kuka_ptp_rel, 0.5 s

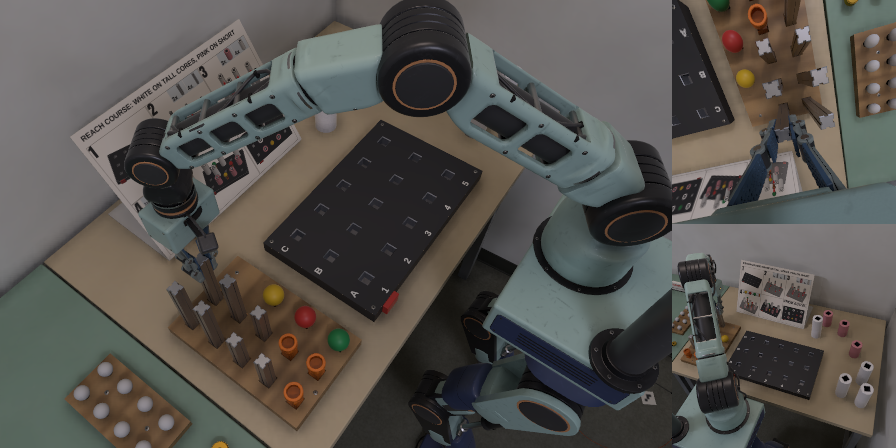R joints -34 49 1 73 0 58 33, 535 343 144, 0 0 -100, -2 100 0, 19. Torso joints 399. Camera 84 574 929, 33 -46 -82, -80 -59 0

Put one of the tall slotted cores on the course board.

PTP_REL {A1 3.87, A2 -9.83, A3 -0.07, A4 5.46, A5 0.17, A6 4.42, A7 -3.93}
GRIP(0.0)
